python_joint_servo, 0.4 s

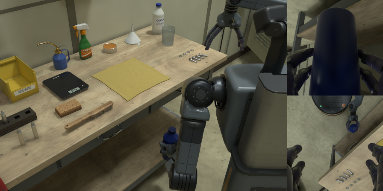R joints 118 26 -88 103 118 -98 -11, 533 33 1131, 0 0 -100, 0 100 0, 151, tips 22 -87 176, 22 87 176, -22 87 176, -22 -87 176. L joints -27 6 -2 77 -133 -13 54, 500 256 445, 86 14 -50, -15 99 0, 93, tips 22 58 176, 22 -54 176, -22 -54 176, -22 56 175. Torso joints 553. Camera -773 424 1755, 81 1 -59, 2 -100 1
right.servo_j([2.068, 0.452, -1.536, 1.790, 2.065, -1.711, -0.189])
right.gripper.move(0.151)
right.move_thumb(0.022, -0.087, 0.176)
right.move_index(0.022, 0.087, 0.176)
right.move_middle(-0.022, 0.087, 0.176)
right.move_ring(-0.022, -0.087, 0.176)
left.servo_j([-0.471, 0.109, -0.031, 1.352, -2.315, -0.219, 0.942])
left.gripper.move(0.093)
left.move_thumb(0.022, 0.058, 0.176)
left.move_index(0.022, -0.054, 0.176)
left.move_middle(-0.022, -0.054, 0.176)
left.move_ring(-0.022, 0.056, 0.175)
torso.move(0.553)

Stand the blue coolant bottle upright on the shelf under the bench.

left.servo_j([-0.338, 0.244, -0.063, 1.231, -2.264, -0.193, 1.030])
left.gripper.move(0.078)
left.move_thumb(0.022, 0.028, 0.172)
left.move_index(0.022, -0.012, 0.167)
left.move_middle(-0.022, -0.013, 0.168)
left.move_ring(-0.022, 0.012, 0.167)
